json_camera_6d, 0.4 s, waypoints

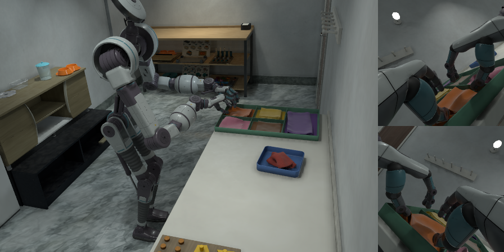R 276 -119 2307, 75 54 39, 65 -72 -26, 43, tips 21 27 153, 30 90 155, 5 89 154. L 304 -159 2382, 54 83 -15, -44 43 79, 44, tips 21 -26 153, 30 -90 155, 6 -90 155. Base. Camera 1024, -7 -89 -45
{"right": {"position": [0.276, -0.119, 2.307], "rotation": [-0.135, -0.445, 0.885, 0.647, -0.716, -0.261], "gripper": 0.043, "thumb": [0.021, 0.027, 0.153], "index": [0.030, 0.090, 0.155], "middle": [0.005, 0.089, 0.154]}, "left": {"position": [0.304, -0.159, 2.382], "rotation": [-0.718, 0.363, -0.594, -0.438, 0.428, 0.791], "gripper": 0.044, "thumb": [0.021, -0.026, 0.153], "index": [0.030, -0.090, 0.155], "middle": [0.006, -0.090, 0.155]}, "base": [0.000, 0.000, 0.000]}

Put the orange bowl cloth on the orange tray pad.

{"right": {"position": [0.245, -0.171, 2.283], "rotation": [-0.135, -0.445, 0.886, 0.648, -0.716, -0.261], "gripper": 0.042, "thumb": [0.021, 0.026, 0.153], "index": [0.030, 0.090, 0.155], "middle": [0.005, 0.090, 0.154]}, "left": {"position": [0.273, -0.215, 2.364], "rotation": [-0.718, 0.363, -0.594, -0.438, 0.428, 0.791], "gripper": 0.044, "thumb": [0.021, -0.026, 0.153], "index": [0.030, -0.091, 0.155], "middle": [0.006, -0.090, 0.155]}, "base": [0.000, 0.000, 0.000]}
